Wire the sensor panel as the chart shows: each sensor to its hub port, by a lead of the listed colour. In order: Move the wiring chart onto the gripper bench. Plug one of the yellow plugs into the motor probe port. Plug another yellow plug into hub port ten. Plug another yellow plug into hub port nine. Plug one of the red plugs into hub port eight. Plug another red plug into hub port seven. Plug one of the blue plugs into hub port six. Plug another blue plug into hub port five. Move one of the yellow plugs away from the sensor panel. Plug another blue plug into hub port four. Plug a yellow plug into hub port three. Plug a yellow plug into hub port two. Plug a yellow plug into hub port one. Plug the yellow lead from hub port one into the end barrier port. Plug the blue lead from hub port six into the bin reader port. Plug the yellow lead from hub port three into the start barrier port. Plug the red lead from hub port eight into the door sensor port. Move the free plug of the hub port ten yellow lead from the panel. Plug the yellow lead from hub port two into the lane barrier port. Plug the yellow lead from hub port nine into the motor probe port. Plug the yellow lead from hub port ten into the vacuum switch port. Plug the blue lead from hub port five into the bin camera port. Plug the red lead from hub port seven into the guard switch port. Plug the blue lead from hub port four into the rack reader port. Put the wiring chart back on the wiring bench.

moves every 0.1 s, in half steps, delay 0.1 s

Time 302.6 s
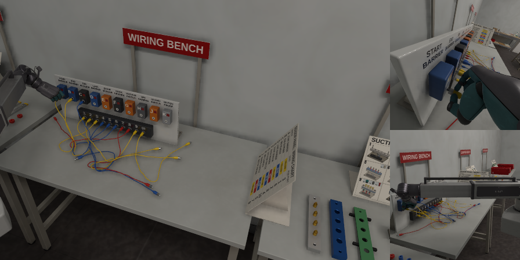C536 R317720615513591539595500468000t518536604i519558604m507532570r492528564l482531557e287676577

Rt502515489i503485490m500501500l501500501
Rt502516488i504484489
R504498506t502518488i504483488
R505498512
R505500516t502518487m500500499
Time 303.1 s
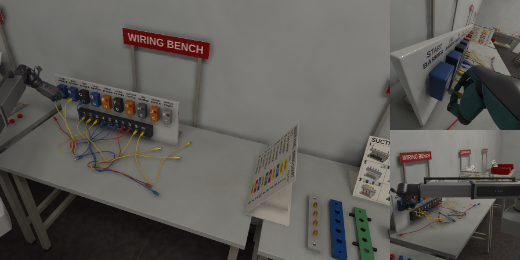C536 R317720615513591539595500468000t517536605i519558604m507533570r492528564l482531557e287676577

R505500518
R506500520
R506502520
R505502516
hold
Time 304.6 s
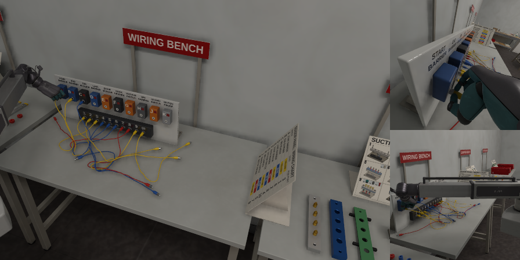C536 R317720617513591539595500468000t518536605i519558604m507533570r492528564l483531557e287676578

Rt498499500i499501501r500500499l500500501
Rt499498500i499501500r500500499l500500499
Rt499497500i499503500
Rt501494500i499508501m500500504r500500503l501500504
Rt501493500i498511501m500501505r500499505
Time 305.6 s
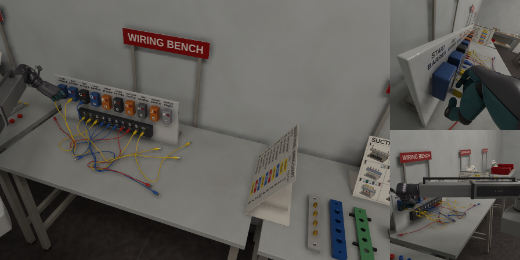C536 R317720617513591539595500468010t517527604i518569605m506535582r491529573l482531565e287676578

Ri500499500m500501503r500501503
R502500498r500501502l500501502
R502498496m500501502
R499492488m500500502
R494484478l500501501
R489474465l500501502
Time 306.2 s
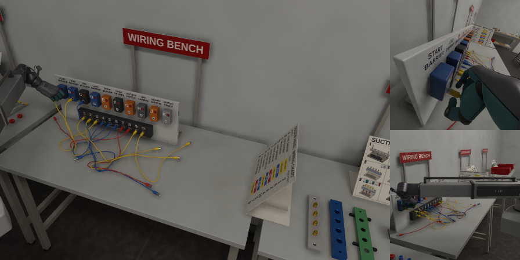C536 R316719615513591539595500468010t517528604i518568605m507536586r491531578l482531569e287676577

R486466455500498498500
R481464457496490494500
R474466470491480489500
R457476493486466481500
R437492515482454475500
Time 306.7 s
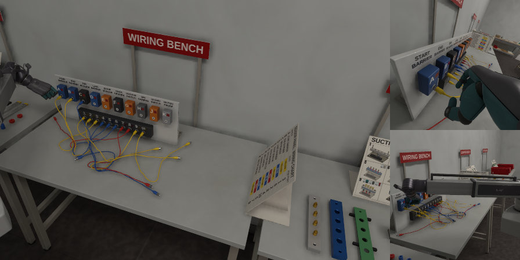C536 R310710605515592537597493479010t517528604i518568605m507536587r491531578l482532570e282669566

R418520534484456481500
R411548543491466491500
R429578536500472502500
R456600522505476514500
R494608506510478521500
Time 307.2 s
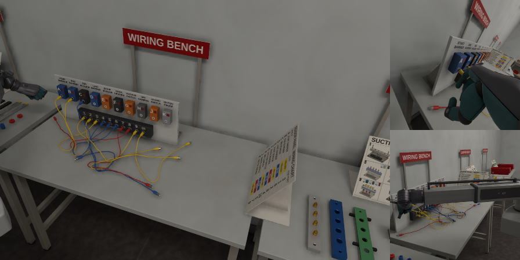C536 R290722614513593534598482513010t517528604i518568605m507536587r491531578l482532570e265679566

R524604498512482523500
R540590495510486521500
R540574495508490519500
R532552496507494513500
R522532494505498510500
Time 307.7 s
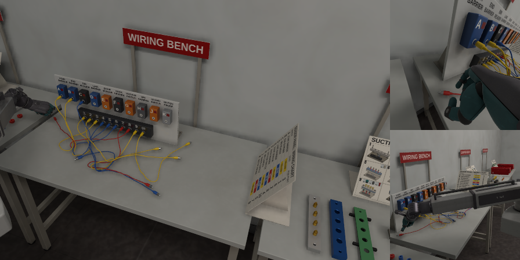C536 R294746614491591541597498526010t517528604i518568605m507536587r491531578l482532570e278698559

R512514497
hold
hold
R502500500
R502502502
R507512510500498500500
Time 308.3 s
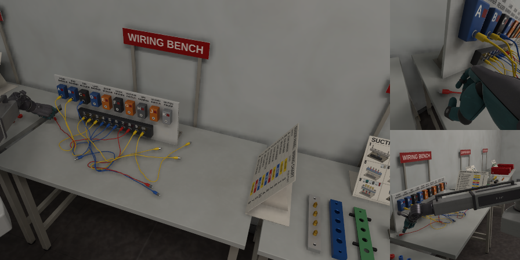C536 R296749613489590543597500526010t517528604i518568605m507536587r491531578l482532570e281702557

R514524521
R519536533500498500500
R521542536
R516542529500498500500
R509536515
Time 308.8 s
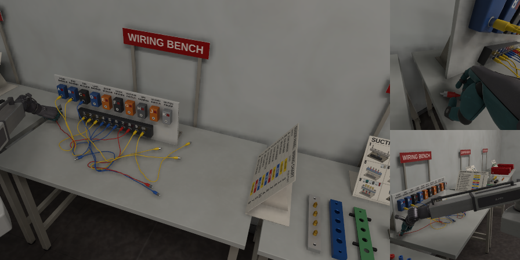C536 R299758620488590542596500528010t517528604i518568605m507536587r491531578l482532570e284708563

R505526508
R504518502
R502512500
hold
Rt500503500i500497500
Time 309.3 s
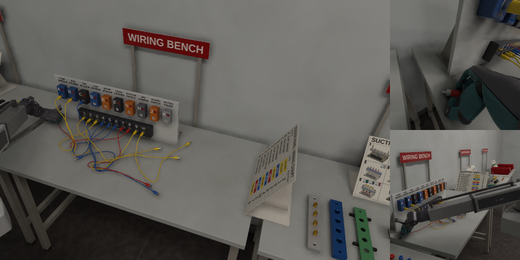C536 R300762622488590542596499528009t518528604i518567604m507536587r491531578l482532570e285714566

Rt500505500i500496500
hold
R502506500i500496500
Ri500496500
Rt499502500
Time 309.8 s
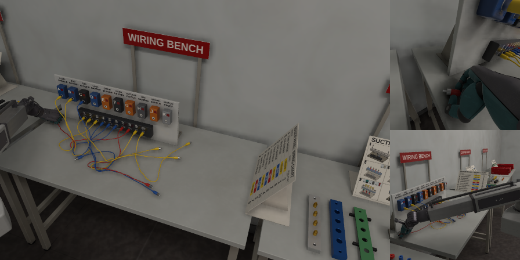C536 R300763622488590542596500528002t519532603i518562604m507536587r491531578l482532570e285714566

Rt499502501i501496500
R504502502t499500500i500499500
R504496502t499503499i501496499m500499497r500499497l501500498
R502490500t499505498i500495498m500498496r500499496l502499496
R502480500i501496498m500498496r500499496
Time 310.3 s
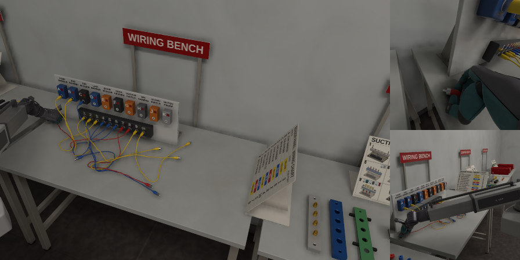C536 R300762622488590542596500528000t518533604i519559604m507536585r492531577l482532569e285714566

R502470502t499502499i500498499m500498496r500499496l501499496
R504460502t500502499m500498496r500499496l501500497
R502452502m500499496r500499496
R502452502r500500496l500500499
R502454502
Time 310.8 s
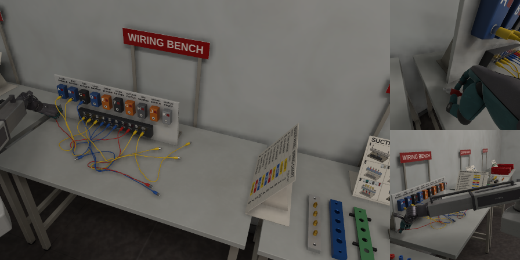C536 R300752622488590542596500528000t518535604i519560604m507533579r492529572l483531564e285706566

R504468500
hold
hold
hold
R492492497496502504500i501496498
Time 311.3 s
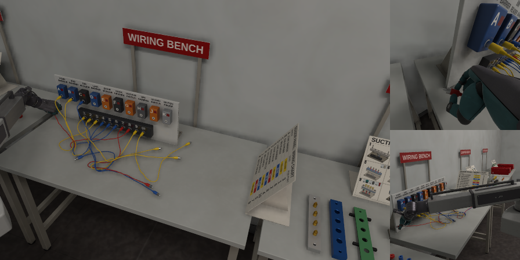C536 R300747622488590542596500528000t518535604i519560604m507533578r492530571l482531563e285700566

R479484492493506511500t499503498i501495498m500500497r500500496l501500499
R462474481486510521500m500499496r500499496l501500497
R448468472478514532500t500505497i501494497m500499496r500499496
R436460457473516542500m500499496r500499496l501500497
R433454443470518549500t500506496i501493496m500500497r500500496l501500497
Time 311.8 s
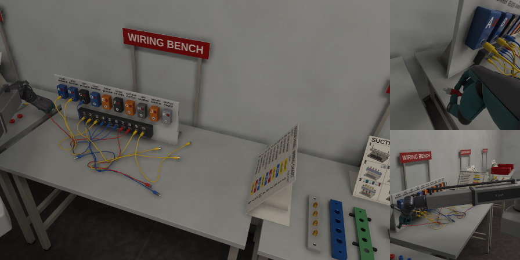C536 R290742617475591533596520518000t518535604i519559604m507532575r492529567l483531560e282692567

R440454428475518542500t500507496i501492496m500500497
R451458416481516534500t501508495i502491495m500500497r500500497
R466464400490516525500t501509495i502490495
R485468391495516516500t501510494i502490494
R512466391499516512500
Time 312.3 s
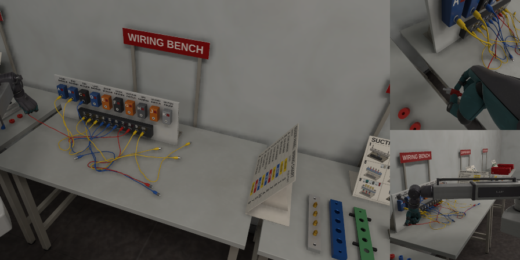C536 R276731594452584526587550498000t518535605i519558604m507532570r493529564l483530557e281677557

R536466395503516510500
R559470405505516508500
R578476418505516508500
R595478432506516506500
R604478446508516505500
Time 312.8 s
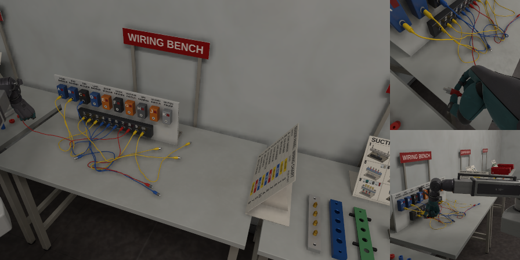C536 R290723570450579536581557488000t518535605i519558603m507532570r493529564l483530557e293670529

R607480458508516503500
R610484465508518503500
R612486475508520501500
R617486483506520498500
R619488487506518494500
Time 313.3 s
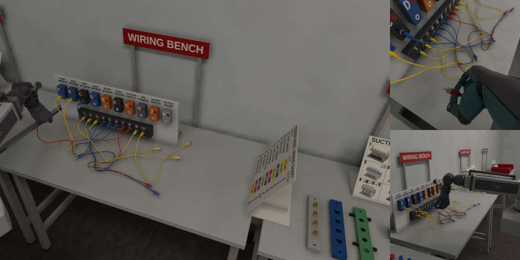C536 R318718561455574550577561480000t518535605i519558603m507532570r493529564l483530557e315668514

R620490491505518492500
R622496494507518487500
R622502498505516482500
R619506507500512474500
R614506517495508464500
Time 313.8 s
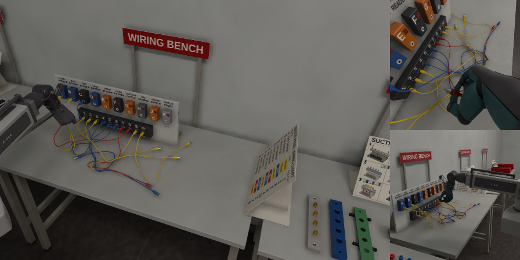C536 R351716560471575559579554471000t518535605i519558603m507532570r493529564l483530557e334668511

R601506538484502455500
R591504555476498450500
R575504564472496450500
R559504562474496456500
R543508557484496469500t501510493i502491495
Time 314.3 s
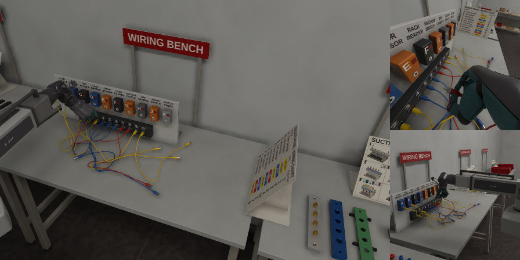C536 R375718571503590544593513467000t518535605i519558603m507532570r493529564l483530557e341672528

R532510550491498483500
R521508538495500490500
R512504527500500496500t501509494i501492496
R505500514t500505496i500495498l501501500
Rt500504496i500496498
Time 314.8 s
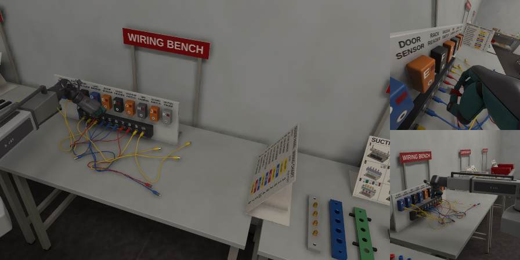C536 R382720581513591539595500468000t518536604i520558604m507532570r493529564l483530557e342676543

Ri500496498
Rr499500499
R504500500
R507502508
R512506521
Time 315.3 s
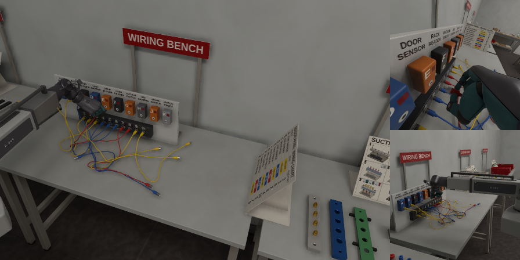C536 R382720582513591539595500468000t519536604i519560604m507532570r492529564l483531557e342676543

R514506531
R517502533
R514500525
R509500515
R507500508
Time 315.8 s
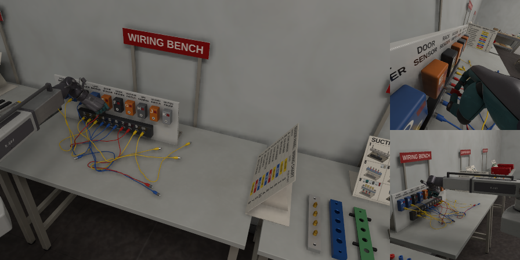C536 R384721589513591539595500468000t519536603i519560605m507532570r492529564l483531556e345677551

R504500506
R502498506
R498496506t499503498i501493496
R498496506
Rt500505498i502492496
